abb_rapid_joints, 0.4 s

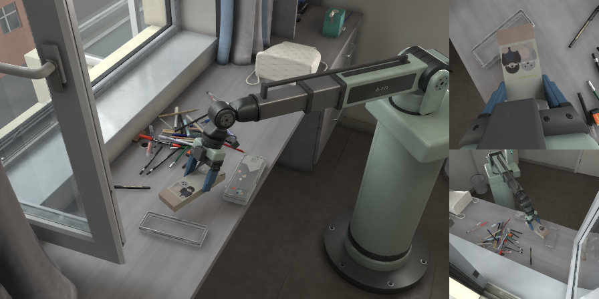R joints -4 92 89 141 10 -66 -22, 869 93 82, 42 19 -89, 41 -91 0, 72. Camera 1115 1065 1059, -25 -72 -65, -95 33 0
MoveAbsJ [-4.1,92.0,88.5,140.5,9.8,-66.1,-22.1], vmax, fine, tool0;
g_MoveTo 72.2;

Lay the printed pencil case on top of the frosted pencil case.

MoveAbsJ [1.9,92.2,70.1,121.3,18.8,-72.0,-43.9], vmax, fine, tool0;
g_MoveTo 62.0;
